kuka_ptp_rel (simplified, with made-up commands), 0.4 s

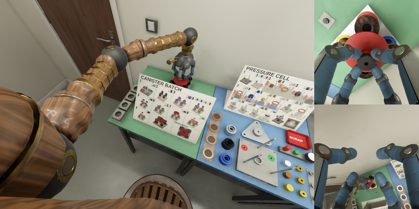R joints 52 116 -47 93 82 -95 -144, 745 -255 1682, 77 0 -64, -63 -19 -75, 60, tips 0 -40 179, 39 0 178, 0 40 179, -39 0 179. L joints 19 76 -85 64 75 -88 -52, 833 78 972, 0 0 -100, 12 99 0, 32, tips 0 25 179, 26 -1 179, -1 -26 178, -25 -1 179. Torso joints 407. Base. Camera 108 20 1641, 54 18 -82, 31 -95 0

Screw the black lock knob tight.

L: PTP_REL {A1 0.21, A2 1.17, A3 -2.05, A4 0.24, A5 1.86, A6 1.43, A7 -40.15}
L: GRIP(16.9)
